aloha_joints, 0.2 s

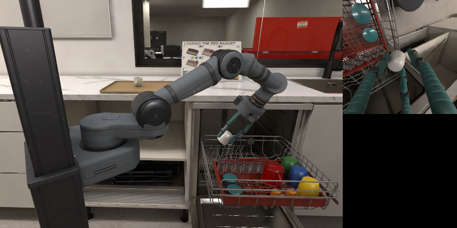R joints 38 -23 56 63 -7 102 -138, 579 -75 561, -23 49 -84, -96 4 28, 60. Torso joints 590. Base. Camera -113 -624 958, 55 77 -33, 81 -58 0
[0.659, -0.396, 0.977, 1.096, -0.116, 1.772, -2.404, 0.47, 0.590, 0.000, 0.000, 0.000]

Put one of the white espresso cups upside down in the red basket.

[0.698, -0.463, 0.997, 1.166, -0.054, 1.407, -2.424, 0.16, 0.590, 0.000, 0.000, 0.000]
